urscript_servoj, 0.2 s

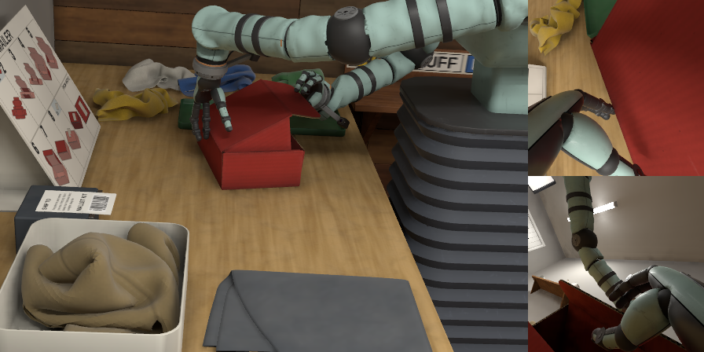R joints 6 33 -36 94 -25 57 15, 373 -70 132, 51 84 -20, -5 26 96, 38, tips 13 14 104, 18 65 105, 4 64 105. L joints 73 12 -62 46 -138 89 141, 544 16 90, -25 40 -88, -48 74 47, 81, tips 13 10 103, 18 -87 105, 3 -90 105. Torso joints 311. Base. Camera 569 1490 645, -8 -91 -40, -100 5 7
servoj([0.0967, 0.5833, -0.6268, 1.6461, -0.4359, 0.9980, 0.2664]) # right
rq_move(135) # right
set_thumb([0.013, 0.014, 0.104]) # right
set_index([0.018, 0.065, 0.105]) # right
set_middle([0.004, 0.064, 0.105]) # right
servoj([1.2737, 0.2064, -1.0760, 0.7954, -2.4008, 1.5459, 2.4631]) # left
rq_move(0) # left
set_thumb([0.013, 0.010, 0.103]) # left
set_index([0.018, -0.087, 0.105]) # left
set_middle([0.003, -0.090, 0.105]) # left
set_torso([0.311])
set_base([0.000, 0.000, 0.0000])

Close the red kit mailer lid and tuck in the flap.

servoj([0.0918, 0.5817, -0.6270, 1.6434, -0.4422, 1.0101, 0.2530]) # right
rq_move(134) # right
set_index([0.018, 0.064, 0.105]) # right
servoj([1.2743, 0.2077, -1.0788, 0.7959, -2.3971, 1.5487, 2.4486]) # left
set_thumb([0.013, 0.011, 0.103]) # left
set_index([0.018, -0.089, 0.104]) # left
set_middle([0.003, -0.089, 0.105]) # left
set_base([0.000, 0.000, -0.0001])
